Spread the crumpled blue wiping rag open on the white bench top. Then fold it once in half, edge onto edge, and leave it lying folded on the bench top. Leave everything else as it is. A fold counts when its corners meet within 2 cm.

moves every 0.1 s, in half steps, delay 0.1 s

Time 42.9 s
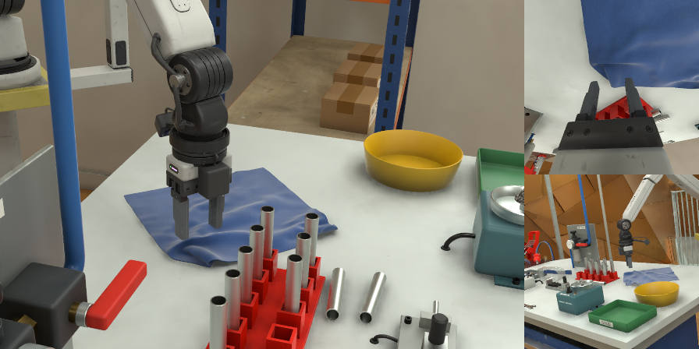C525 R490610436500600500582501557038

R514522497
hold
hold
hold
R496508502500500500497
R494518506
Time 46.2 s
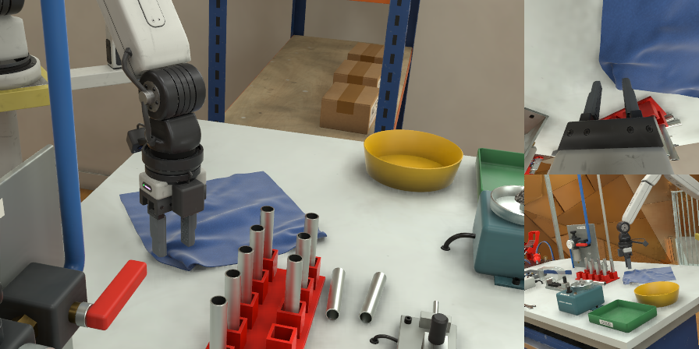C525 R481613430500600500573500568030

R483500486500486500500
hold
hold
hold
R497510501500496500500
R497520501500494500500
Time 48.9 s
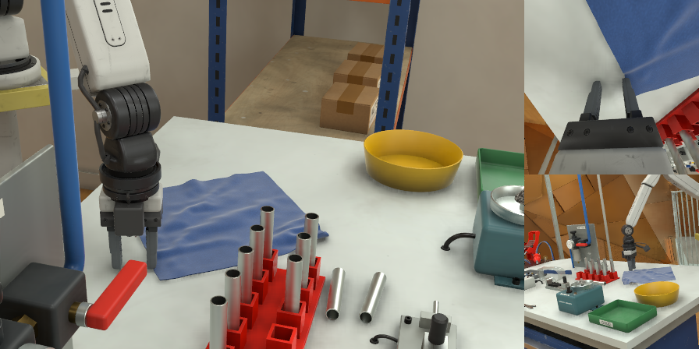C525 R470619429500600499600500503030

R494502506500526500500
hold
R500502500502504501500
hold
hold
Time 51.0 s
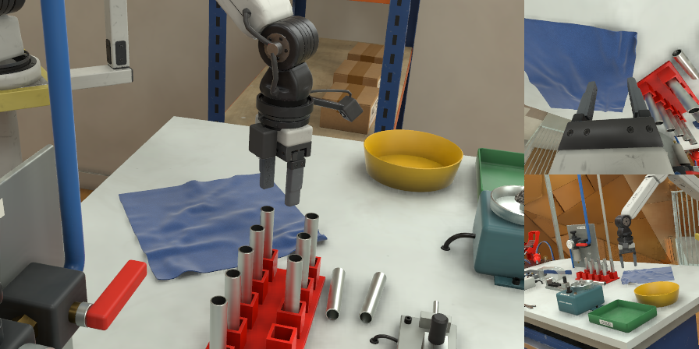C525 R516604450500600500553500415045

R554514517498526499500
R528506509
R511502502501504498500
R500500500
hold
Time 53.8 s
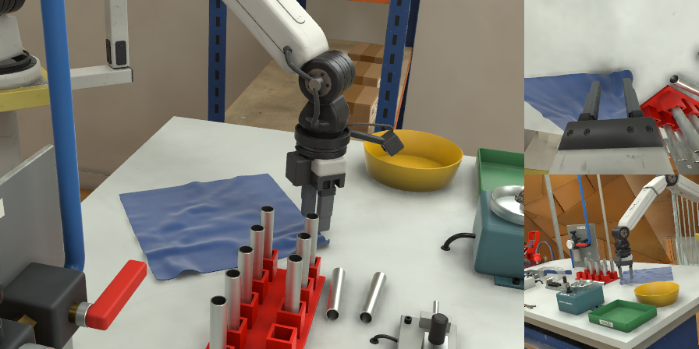C525 R526612452500600500538500407033

R435476551
R420492560
R418496563
R415498563
R416498565
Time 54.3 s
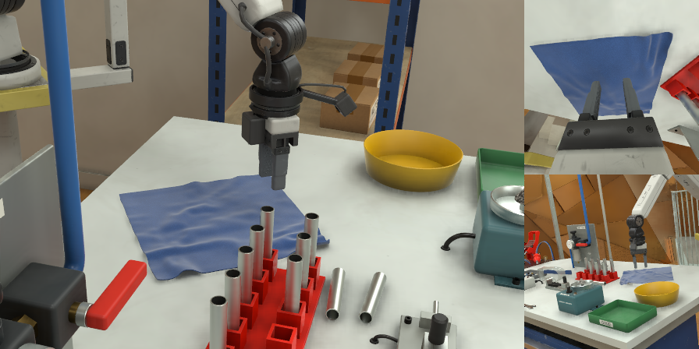C525 R510605464500600500539500408033

R418498563
R421500558500498500500
R431512550
R447526540
R465534524
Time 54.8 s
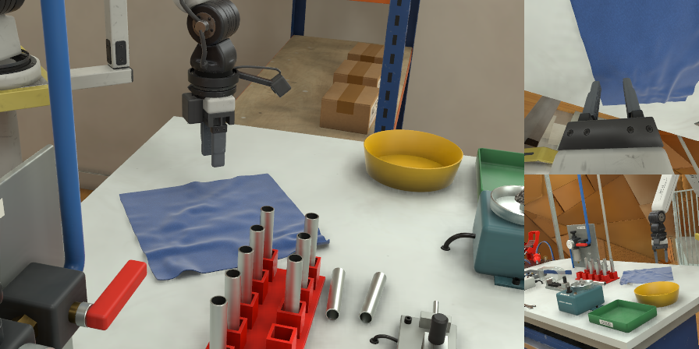C525 R489605480501600499540499408033

R478534514
R490522508
hold
hold
hold
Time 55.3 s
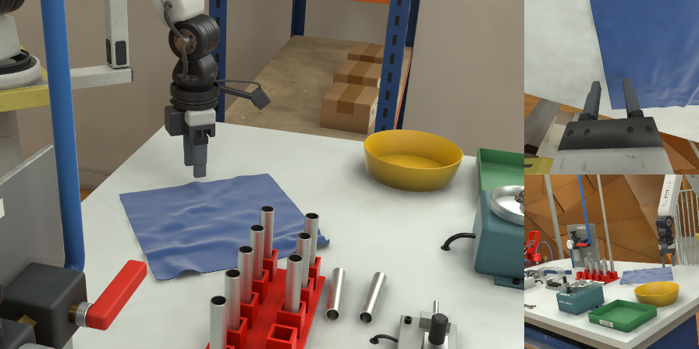C525 R484612483500600500540500408033

R502512501
R502524501
R502530501
R502526501
R502520501
R500516500
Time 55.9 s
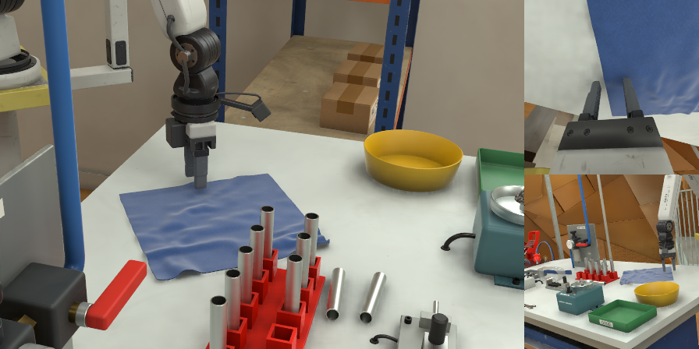C525 R484617484500600500540500408033

hold
R500504500
hold
hold
R500502500500500500497
hold
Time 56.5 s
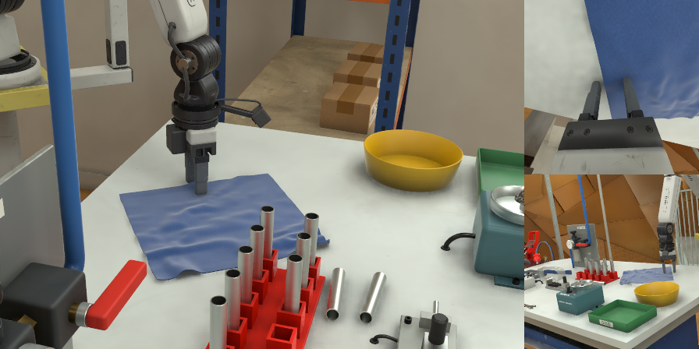C525 R484619484500600500540499408032

R499502502502500501497
hold
R498502499500500500497
hold
R499502502500500500497
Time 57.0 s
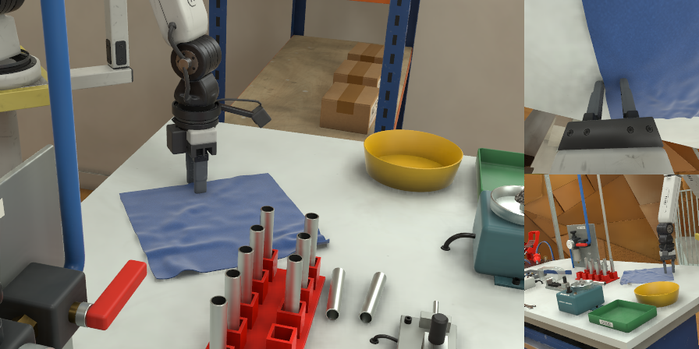C525 R484619484500600500540499408024

R499502502
R499502502502500501497
hold
R500502500499500502497
hold
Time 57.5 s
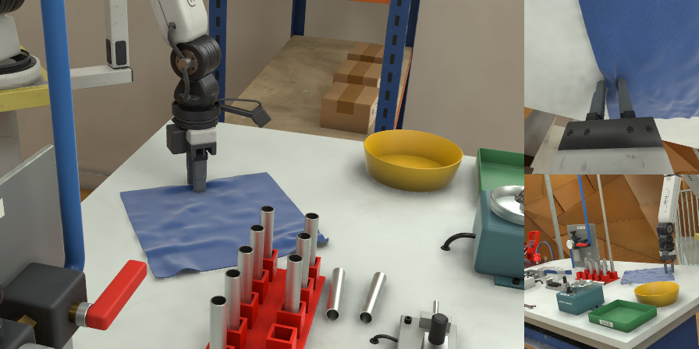C525 R484619484500600500540500408018

R499502502500500500497
hold
R498502499502500501497
R498502499
R498502499500500500497
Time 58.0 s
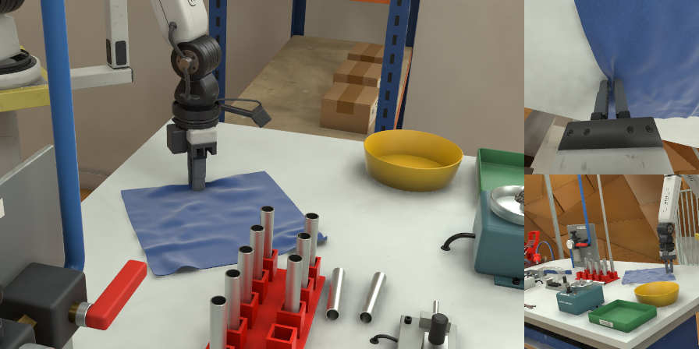C525 R484619484500600499540499408009

hold
hold
hold
R501484496
R504464486500500500508
R513444473
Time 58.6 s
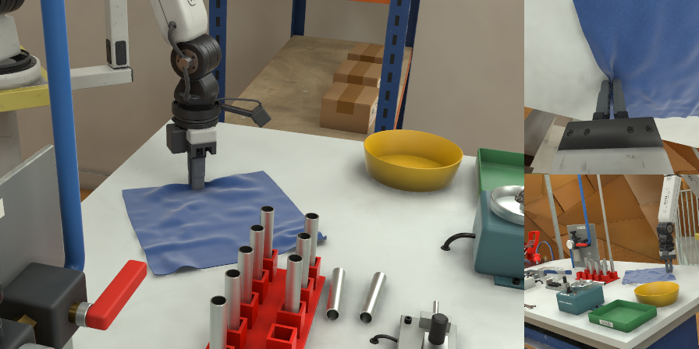C525 R484618483500600499540499408005

R517436461500500500508
R523440448497500501500
R528450437494500498500
R531464427
R532478423495500497500
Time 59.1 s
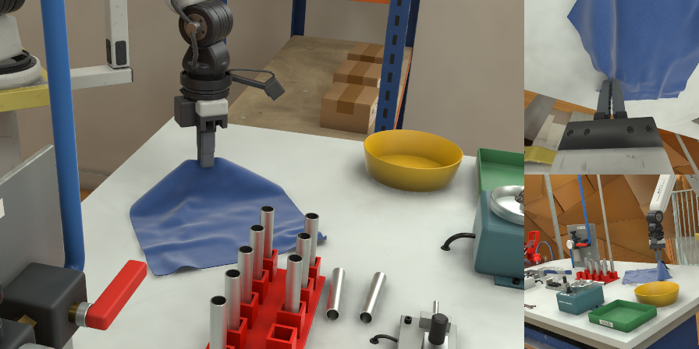C525 R489603472501600498540498408003

R532498423492500497500
R532514423491500496500
R533528426491500496500
R530536429491500496500
R525544440
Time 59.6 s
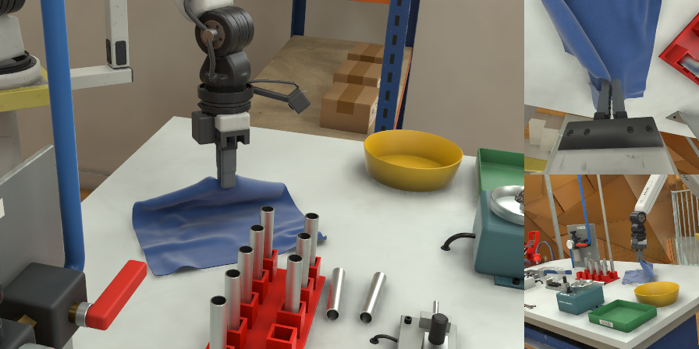C525 R497603452504600492539491409003

R520548451497500498500
R515544467
R509536479
R504522491
hold
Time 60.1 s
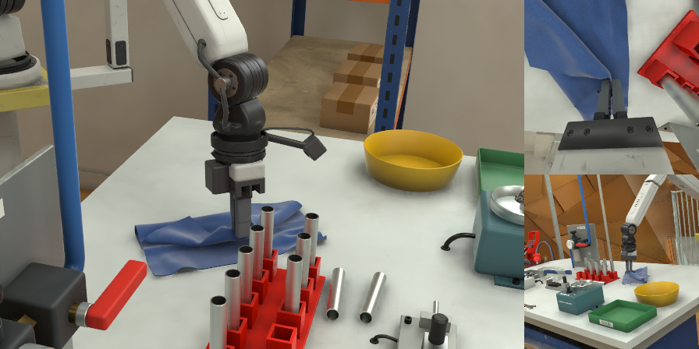C525 R502614441505599489539488409003

hold
hold
R500500500500500500529
hold
hold
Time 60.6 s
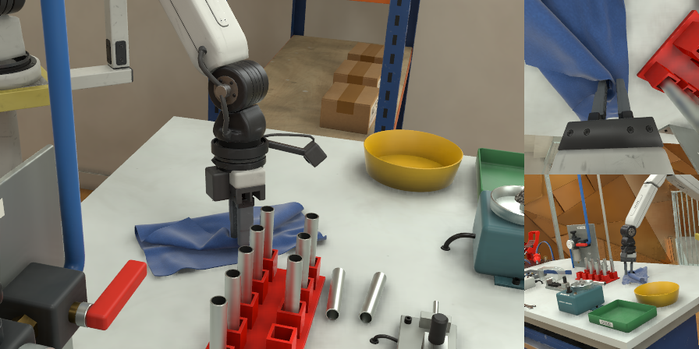C525 R502616441505599489539488409025

hold
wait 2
R500490500
R501474498
R503454502
R507440512500498500500
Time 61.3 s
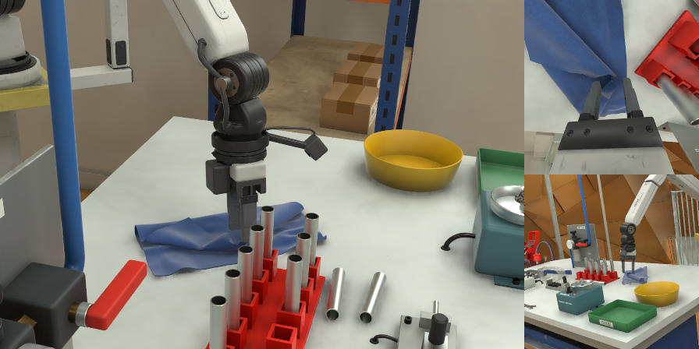C525 R503612441505599489539488409032

R513444535503490502500
R520464564508476506500
R525482581512466508500
R527492583512466508500
R522496568510474507500
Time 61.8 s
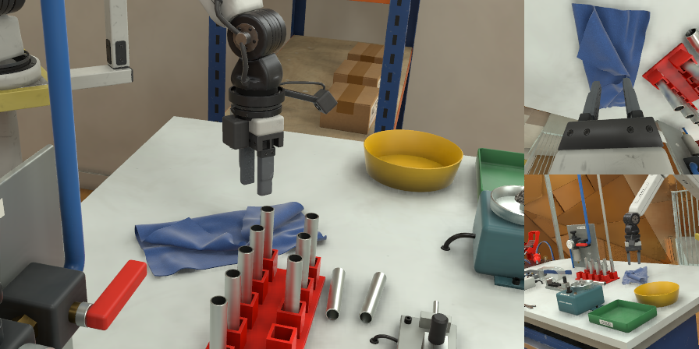C525 R507602454503600495555494417032

R517498550507482504500
R509498530505488503500
R503500514
hold
hold
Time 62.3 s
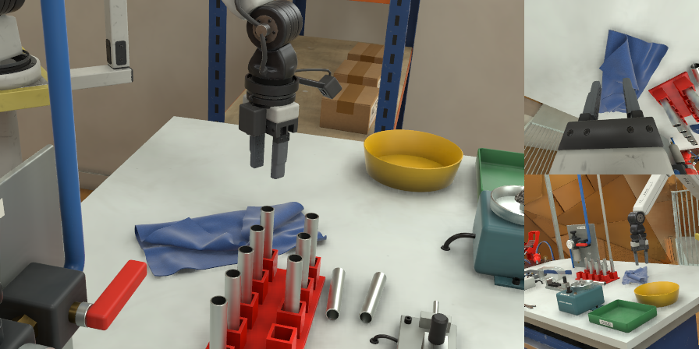C525 R510602464500600500565500424032

R500500500
R499502502502502501494
R492516504508508506500
R483534508515516510500
R477552509517520514500
R479558510517518514500
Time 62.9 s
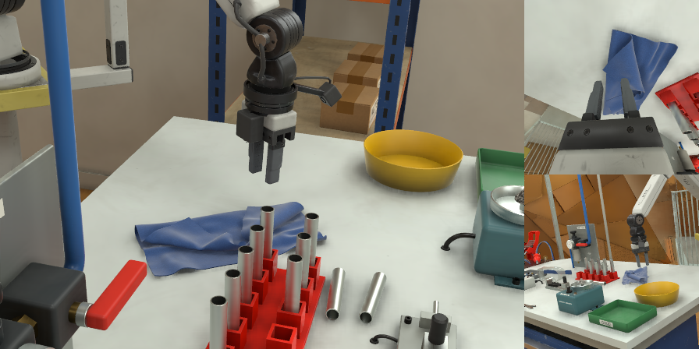C525 R508605465496600505561506421026

R486554507512510508500
R493542503505504503500
R500524500
hold
R500500500
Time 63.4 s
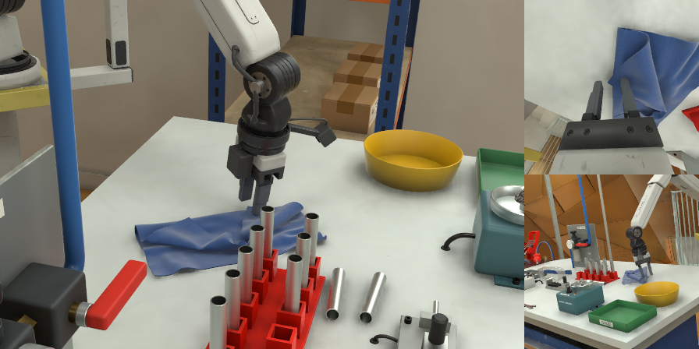C525 R505617466490598514553517417026

hold
hold
R501502498495500497500
R503502499490500493500
R503504499488500492500
R502504501488500492500
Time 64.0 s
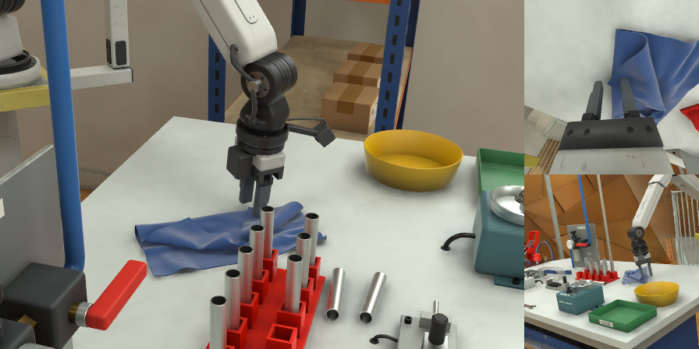C525 R506617466493599510553512416026

hold
R500500500
hold
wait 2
R500500500500500500497
hold
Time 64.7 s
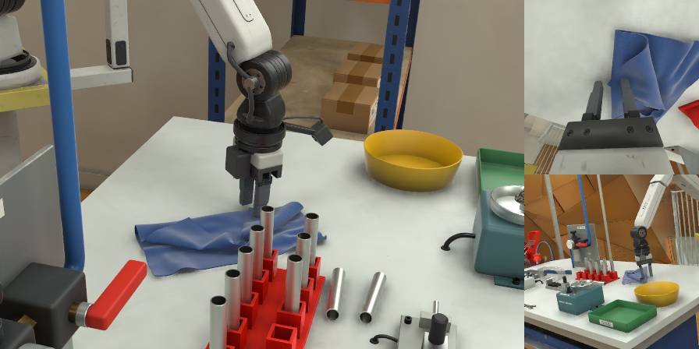C525 R506618466496600506554507416026

hold
R500500500500500500497
hold
R500500500500500500497
hold
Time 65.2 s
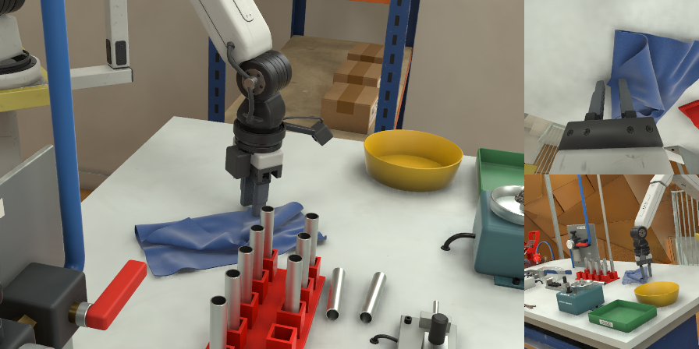C525 R506618466496600506554507416017

R500500500500500500497
hold
R500500500500500500497
hold
R500500500500500500497
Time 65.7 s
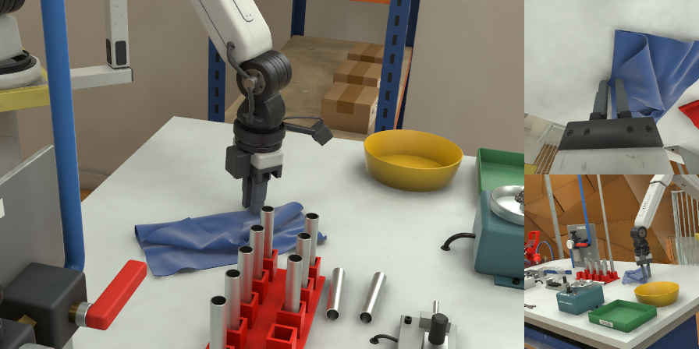C525 R506618466496600506554507416011

hold
R500500500500500500497
hold
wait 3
R501498498493500496532
R502496497488500492500
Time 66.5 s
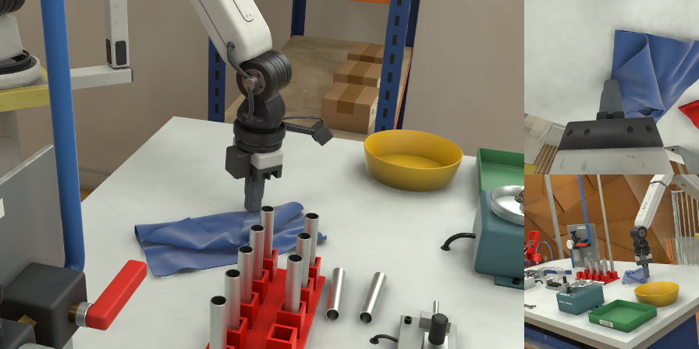C525 R506618466496600506554507416000

R502494497488500492500
R503496499490500493500
R502498501493500496500
hold
hold
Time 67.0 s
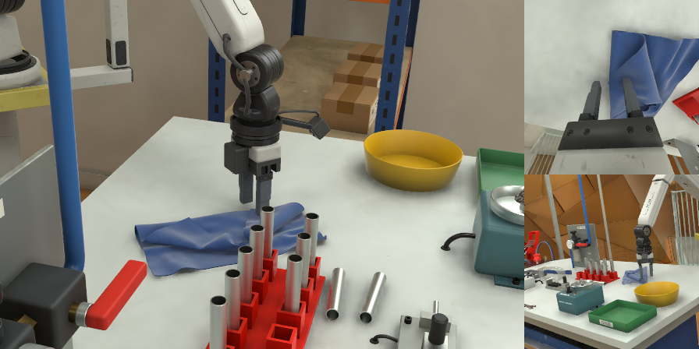C525 R506617465502600497554496416032

R500502500
R500506500
R501508498
R501508498
hold
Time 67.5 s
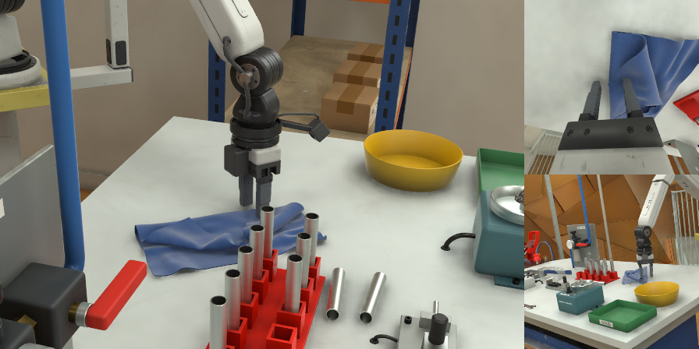C525 R506618465502600497554496416032

R500502500
hold
hold
hold
R500502500
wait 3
R500500500500500500497
hold
R500500500500500500497
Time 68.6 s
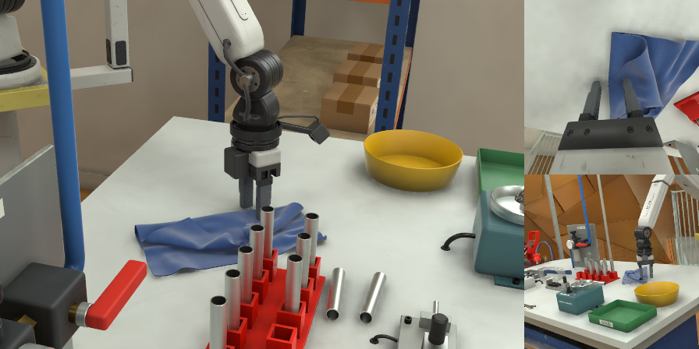C525 R506618465502600497554496416029

hold
R500500500500500500497
hold
R500502500500500500497
hold
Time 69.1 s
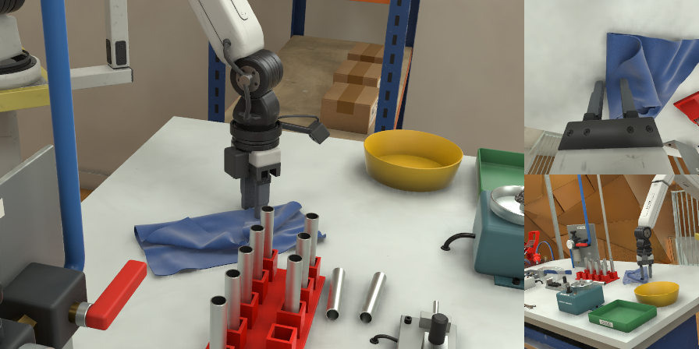C525 R506618465502600497554496416023

R499500502500500500497
hold
R500500500500500500497
hold
R500502500500500500497
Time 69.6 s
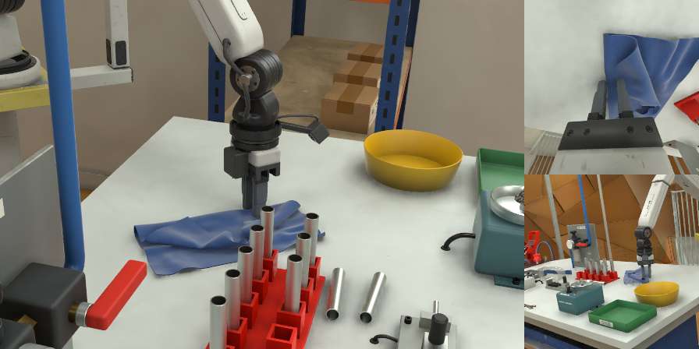C525 R506618465502600497554496416015

hold
R500500500500500500497
hold
R498502499500500500497
hold
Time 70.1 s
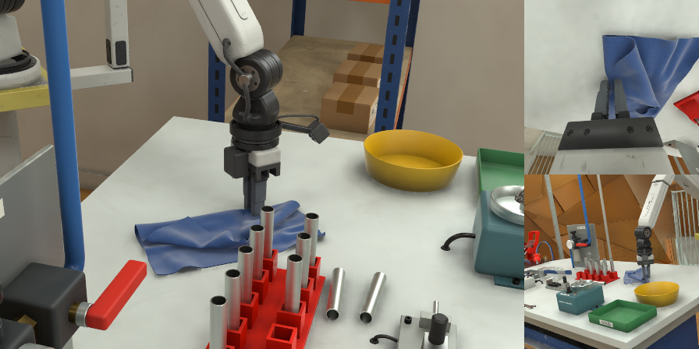C525 R506618465502600497554496416008

R500502500
hold
hold
R500502500500500500496
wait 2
R502486497503496502508
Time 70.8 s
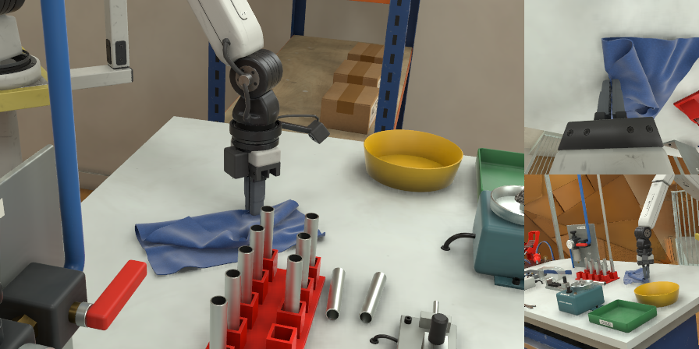C525 R506618465502600497554496416002

R506470494505492503500
R510462492503490502500
R507468493503490502500
R506482494
hold
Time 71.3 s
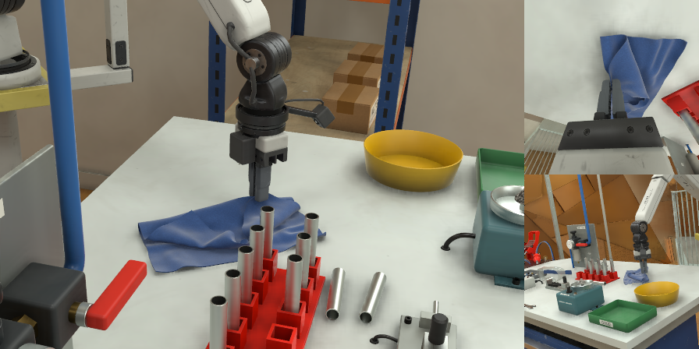C525 R508611464500600500559500420003

R500500500
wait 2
R495512504500504500500
R493524507500508500500
R492528509500510500500
R494524506500508500500
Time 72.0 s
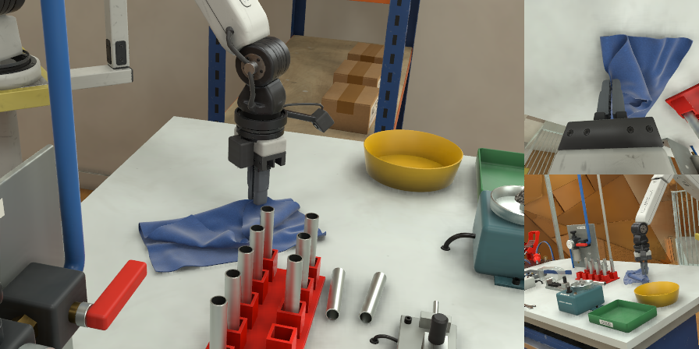C525 R507614464500600500557500418003

R495516504500506500500
hold
hold
hold
R500500500500500500529
hold
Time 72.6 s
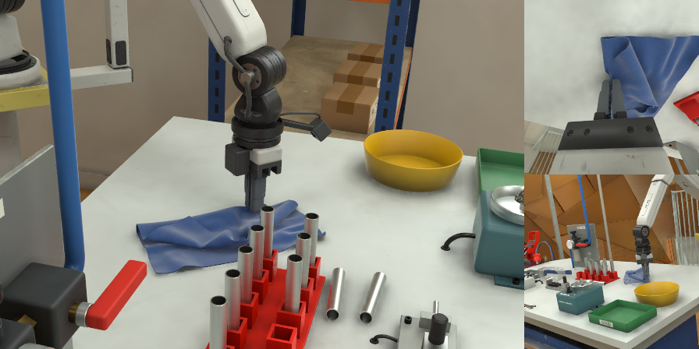C525 R506617465500600500554500416003

hold
hold
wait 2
R500498500
R500494500
R500490500
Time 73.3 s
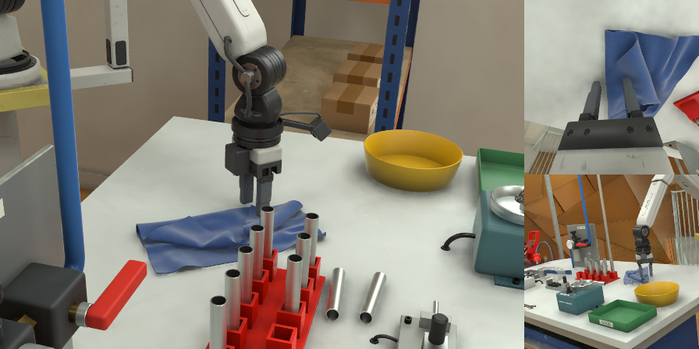C525 R506617465500600500554500416032

R500490500
R500492500
hold
hold
hold
R500506500505498503500
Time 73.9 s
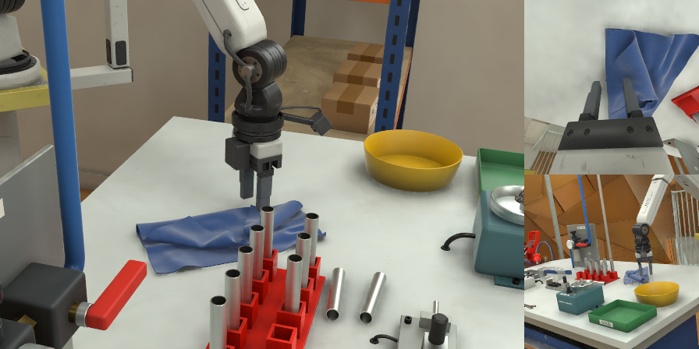C525 R506615465500600500554500416032

R500510500512496508500
R499512502515494510500
R501510503513496509500
R507508497508498506500
R514502490
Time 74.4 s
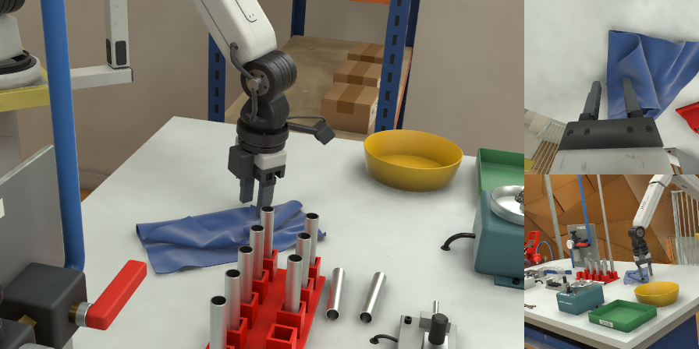C525 R506617466494599509556511418032

R516500487
R517500485
R517502485
R516500487
hold
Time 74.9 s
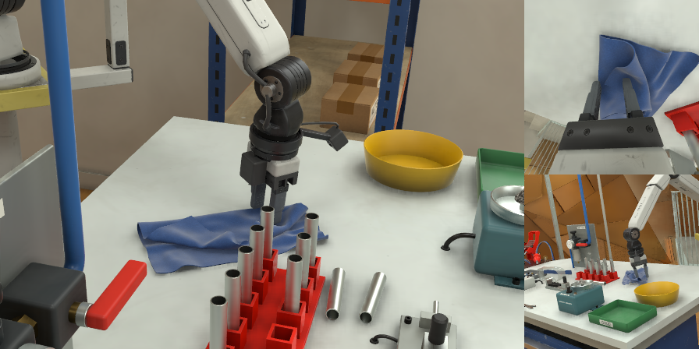C525 R511617462493599510556512418032

hold
hold
R501502498500500500494
R502502497
R502500497
R502500497498500499500
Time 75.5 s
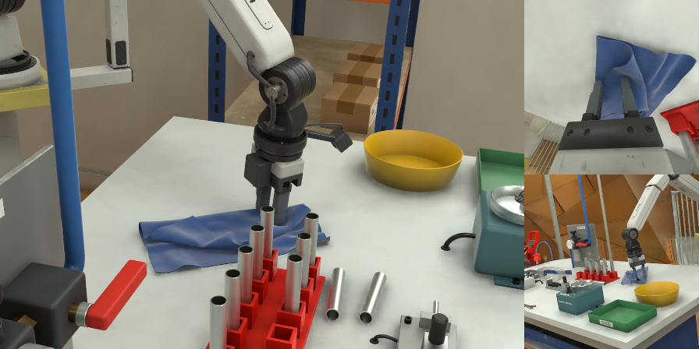C525 R512617461493599510556512418026

R501502498493500496500
R500504500488500492500
R500502500487498491500
R500502500488498492500
R502500501492500494500
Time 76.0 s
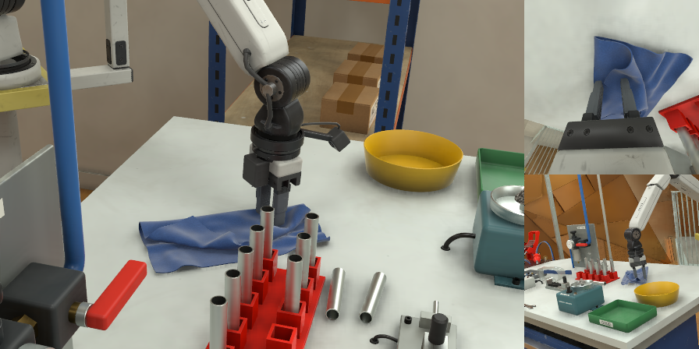C525 R512618461498600503557504418026

hold
hold
hold
R500500500500500500497
R500500500500500500496
R500500500500500500508
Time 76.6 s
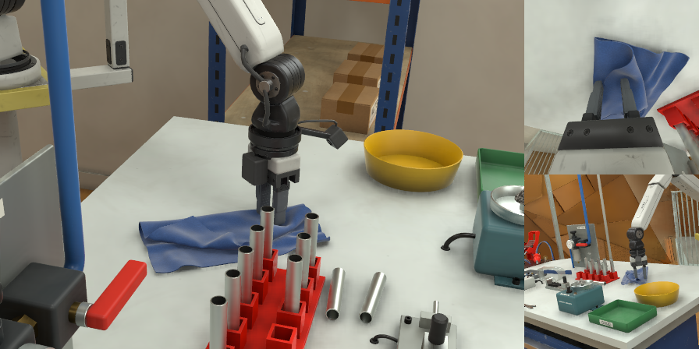C525 R512618461500600500557500418026

R500500500500500500497
hold
hold
R500500500500500500497
hold
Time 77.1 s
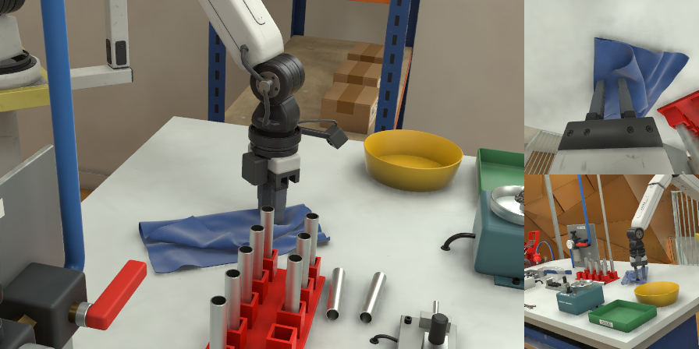C525 R512618461500600499557499418019

R500500500500500500497
hold
R500500500500500500497
hold
R500500500500500500497
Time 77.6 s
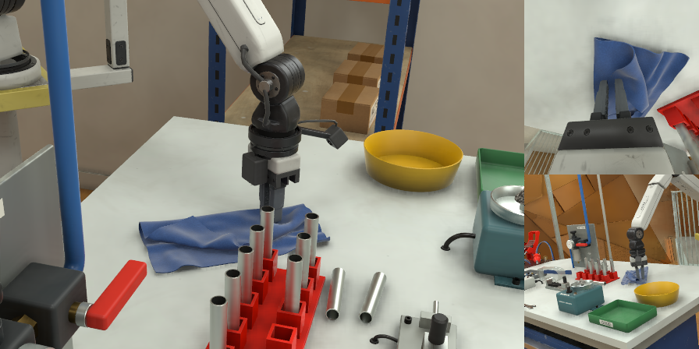C525 R512618461500600499557499418009

hold
R500500500500500500497
hold
hold
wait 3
R498494499
